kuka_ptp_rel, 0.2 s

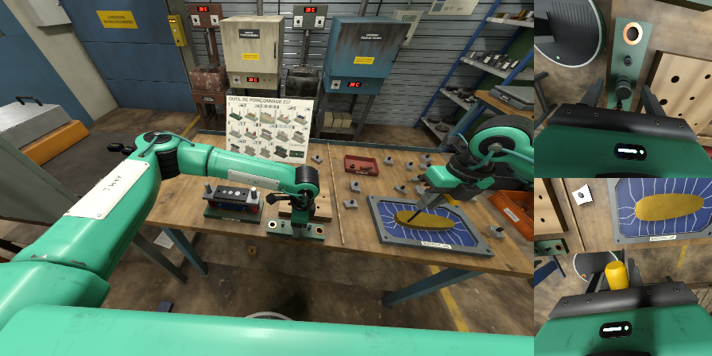R joints 86 82 -78 123 -86 97 -138, 438 -412 215, 0 1 -100, 0 -100 -1, 19. L joints 84 8 -101 101 -98 79 -1, 457 -83 54, -1 0 -100, 99 -11 -1, 70. Torso joints 677. Base. Head 3 46. Camera 136 1 609, 69 4 -72, 5 -100 0

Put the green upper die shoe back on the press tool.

R: GRIP(11.3)
L: PTP_REL {A1 -1.03, A2 -0.02, A3 -0.83, A4 -0.67, A5 -1.03, A6 -0.78, A7 0.15}
